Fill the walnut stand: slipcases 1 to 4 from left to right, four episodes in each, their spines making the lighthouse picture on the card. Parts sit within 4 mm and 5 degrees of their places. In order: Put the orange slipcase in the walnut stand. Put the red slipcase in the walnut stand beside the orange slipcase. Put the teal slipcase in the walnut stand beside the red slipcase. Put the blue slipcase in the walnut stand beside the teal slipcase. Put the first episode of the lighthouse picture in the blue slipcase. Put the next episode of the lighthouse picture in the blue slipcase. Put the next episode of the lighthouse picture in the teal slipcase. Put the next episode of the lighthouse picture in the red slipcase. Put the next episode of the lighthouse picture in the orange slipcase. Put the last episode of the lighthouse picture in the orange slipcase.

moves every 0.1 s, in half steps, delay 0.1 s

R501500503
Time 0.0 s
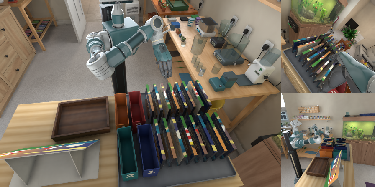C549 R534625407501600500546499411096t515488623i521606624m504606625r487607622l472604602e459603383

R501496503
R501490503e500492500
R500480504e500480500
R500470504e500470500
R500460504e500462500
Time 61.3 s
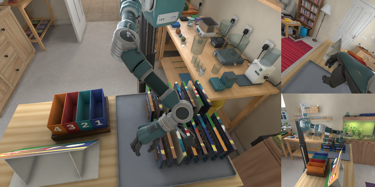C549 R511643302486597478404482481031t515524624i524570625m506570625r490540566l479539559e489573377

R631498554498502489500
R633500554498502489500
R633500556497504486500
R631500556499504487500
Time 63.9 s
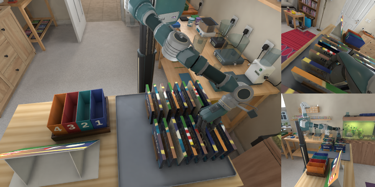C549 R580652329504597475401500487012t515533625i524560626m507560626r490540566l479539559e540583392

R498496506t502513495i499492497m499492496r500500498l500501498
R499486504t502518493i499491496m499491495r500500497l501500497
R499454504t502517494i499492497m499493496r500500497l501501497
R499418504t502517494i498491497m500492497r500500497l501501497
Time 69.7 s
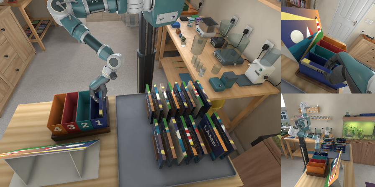C549 R451649370504596471402498482009t515534624i524558626m506558625r489543556l478542551e416563429

hold
R502500501t500510497i499495498m500495498
Rt500503499i500498499m500498499
R501498503t500499500i500501500m500501500
R501492503t500499500i500502500m500501500
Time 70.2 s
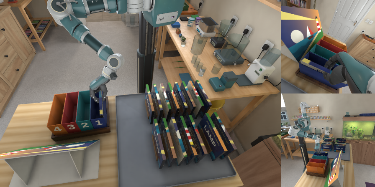C549 R451649370504596472402498482010t514533624i524558625m506558625r489543556l478542551e416564429

R501480503t500499500i500502500m500502500
R506468502t500498500i500503500m500502500
R526462506500508500500t500494500i500507500m500506500r500499501l500499501
R552462510500516500500t501491500i500510500m500510500r500499502
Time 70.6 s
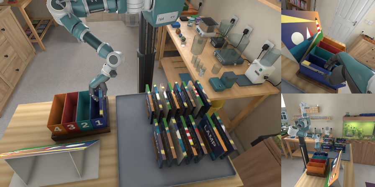C549 R451645370504596471402498482015t514531624i524561625m506561626r489543556l478542551e415563430

R574476509502534501500t501494500r500498506l501498505
R583490509502552501500r500499504l501499503
R583498507504562501500r501497504l501499506
R578500509504566500500r501498504
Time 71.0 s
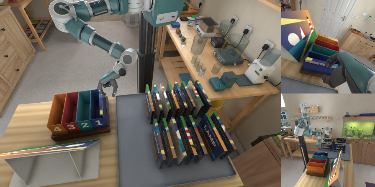C549 R465641372496596472400499509031t515524624i524570625m506570626r490541561l478540555e423564415

R574500509503566499500l500499504
R571500511503566499500r500500502l500500502e569506433
R571500511503564499500e565506444
R571500511503564499500r499501501e562498451
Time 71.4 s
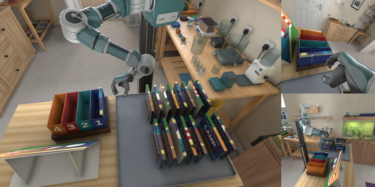C549 R479641374486597479414499551032t515523624i524570625m506570626r491539565l478539559e438565397

R569500510503566497500e557494460
R570498508501566496500r500501501e549494468
R570498508501564496500e539506477
R569500510500564496500e533514483
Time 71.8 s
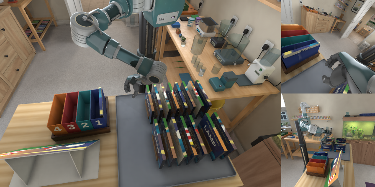C549 R493641375480597488445499584032t515523624i524570625m506570626r490540566l478539560e450565389

R569502510500564496500e527516487
R567500509499564497500e521508489
R568500507500564496500
R568500507500564496500
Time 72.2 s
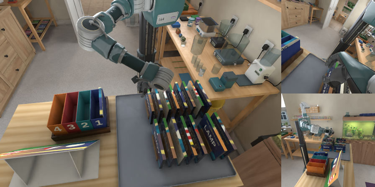C549 R507641377479598498486499599032t515523624i524570625m506570626r490540566l478539560e456567385

R569500510500564496500
R568500512497564497500
R567500509497566497500
R567500509497566497500
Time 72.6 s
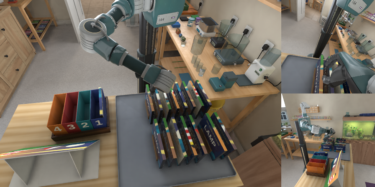C549 R521641379482598506530500595032t515523624i524570625m506570626r490540566l478539560e458569385

R567502511497564497500
R567502511495564496500
R567500511495564496500
R567500511495566496500
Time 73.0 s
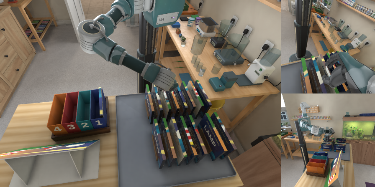C549 R534641380488599512568500573032t515523624i524570625m506570626r490540566l478539560e456570386

R567500511494564498500
R568502512494564498500e496486500
R577502513494562498500e514486492
R583504513494558498500
